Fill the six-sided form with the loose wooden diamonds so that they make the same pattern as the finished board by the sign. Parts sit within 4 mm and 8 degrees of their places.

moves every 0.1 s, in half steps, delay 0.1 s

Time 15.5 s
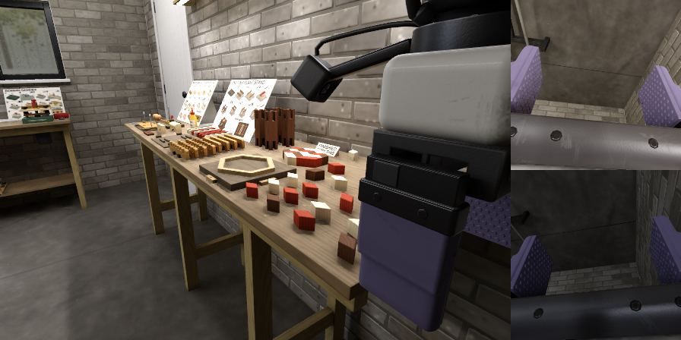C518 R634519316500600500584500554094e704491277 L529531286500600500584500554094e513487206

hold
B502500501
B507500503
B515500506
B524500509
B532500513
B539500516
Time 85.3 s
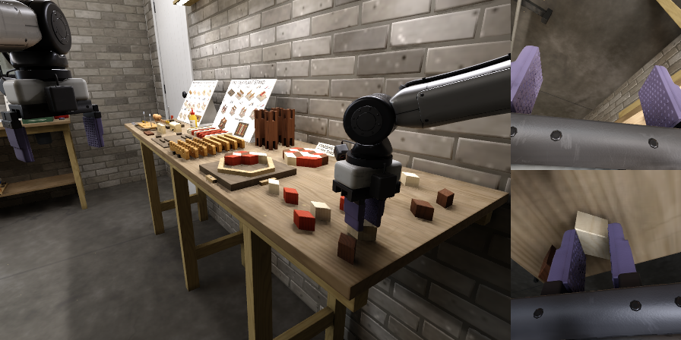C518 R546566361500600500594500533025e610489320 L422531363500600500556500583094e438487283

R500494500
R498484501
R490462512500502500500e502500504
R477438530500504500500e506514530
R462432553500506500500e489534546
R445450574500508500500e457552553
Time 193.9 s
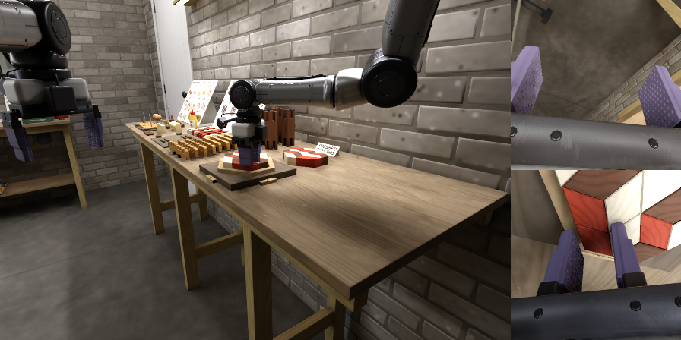C518 R495560437500600500546500589039e569505403 L422531363500600500556500583094e438487283

R500498500
R500494500
R500486500500500500535
R501474493500504500500
R501460484500512500500
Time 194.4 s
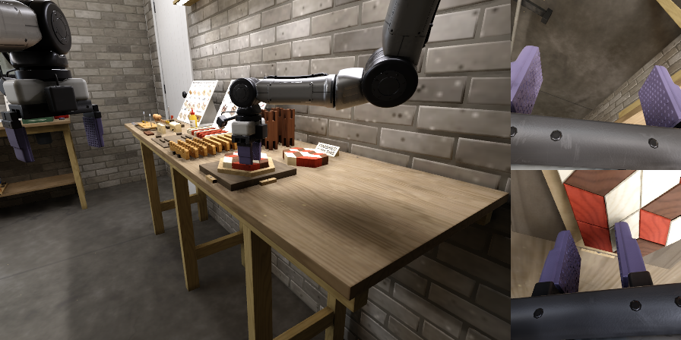C518 R495557437500600500547500588036e570505403 L422531363500600500556500583094e438487283

R503454461500522500500
R502454436500532500500
R502456419500536500500
R503456411500538500500
R503466416500538500500
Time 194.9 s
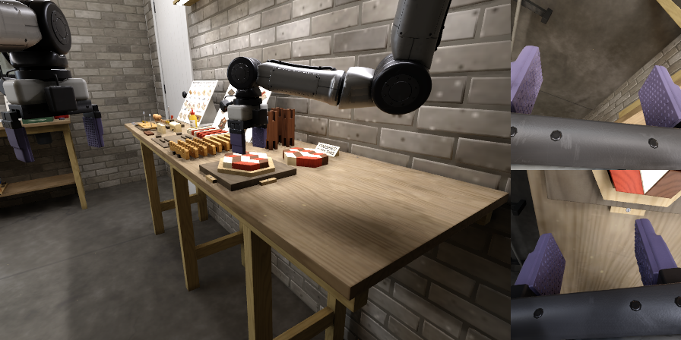C518 R496545421500600500569500573071e572509392 L422531363500600500556500583094e438487283

R502480423500536500500
R500492446499526498500
R501498470499518498500
R502500490
hold
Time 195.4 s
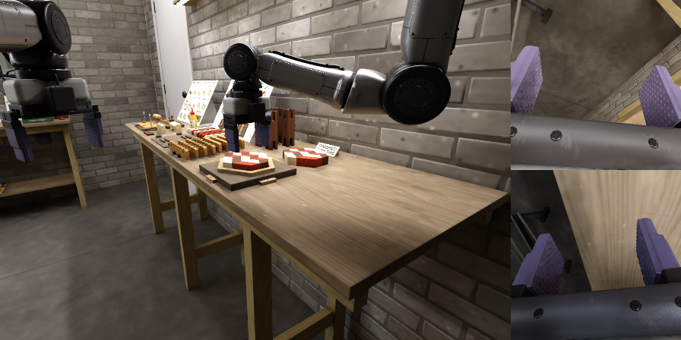C518 R496543409500600500583500556071e571512381 L422531363500600500556500583094e438487283

hold
hold
hold
hold
hold
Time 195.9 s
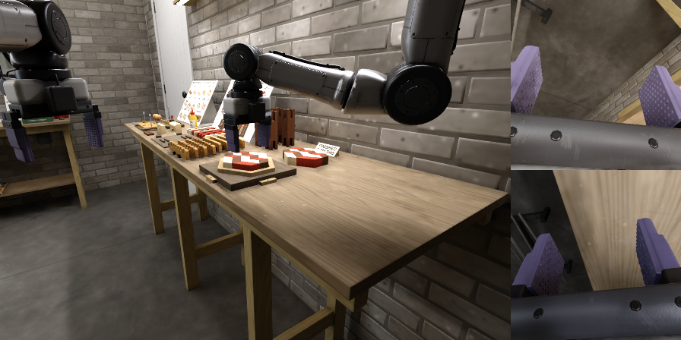C518 R496543409500600500582500557071e571512381 L422531363500600500556500583094e438487283

hold
hold
hold
